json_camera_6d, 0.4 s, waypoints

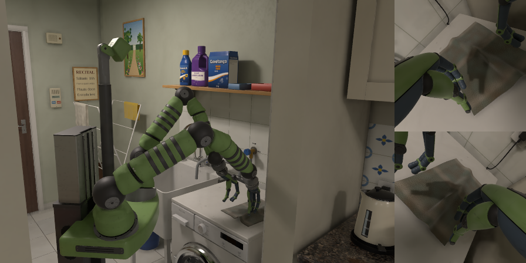R 271 401 1520, -8 99 9, 59 -2 80, 32, tips 15 17 147, 23 64 144, 6 64 144. L 170 372 1667, -13 98 14, -91 -6 -42, 32, tips 15 -18 147, 23 -64 144, 6 -65 144. Camera 750, 1 -98 -19
{"right": {"position": [0.271, 0.401, 1.520], "rotation": [-0.801, -0.121, 0.587, 0.593, -0.024, 0.805], "gripper": 0.032, "thumb": [0.015, 0.017, 0.147], "index": [0.023, 0.064, 0.144], "middle": [0.006, 0.064, 0.144]}, "left": {"position": [0.170, 0.372, 1.667], "rotation": [0.401, 0.181, -0.898, -0.907, -0.057, -0.417], "gripper": 0.032, "thumb": [0.015, -0.018, 0.147], "index": [0.023, -0.064, 0.144], "middle": [0.006, -0.065, 0.144]}}

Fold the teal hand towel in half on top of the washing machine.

{"right": {"position": [0.268, 0.448, 1.532], "rotation": [-0.806, -0.121, 0.580, 0.586, -0.024, 0.810], "gripper": 0.032, "thumb": [0.015, 0.017, 0.147], "index": [0.023, 0.064, 0.144], "middle": [0.006, 0.064, 0.144]}, "left": {"position": [0.171, 0.418, 1.674], "rotation": [0.402, 0.181, -0.898, -0.907, -0.057, -0.417], "gripper": 0.032, "thumb": [0.015, -0.018, 0.147], "index": [0.023, -0.065, 0.144], "middle": [0.007, -0.064, 0.144]}}
